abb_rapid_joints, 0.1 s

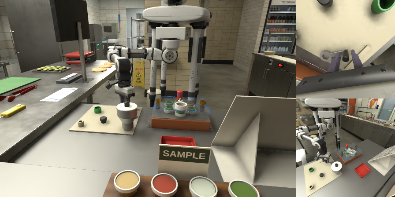R joints 70 92 -92 114 -89 88 -112, 682 -101 32, 0 0 -100, -41 -91 0, 34. Torso joints 639. Base. Camera 1449 338 418, -87 -35 -36, -38 93 1
MoveAbsJ [69.5,91.8,-92.1,113.5,-89.1,87.5,-112.0], vmax, fine, tool0;
g_MoveTo 33.9;
Set_torso [639.3];
Set_base [0.0,0.0,0.0];

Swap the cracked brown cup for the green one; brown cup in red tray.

MoveAbsJ [69.7,92.2,-91.6,113.8,-88.6,87.9,-112.0], vmax, fine, tool0;
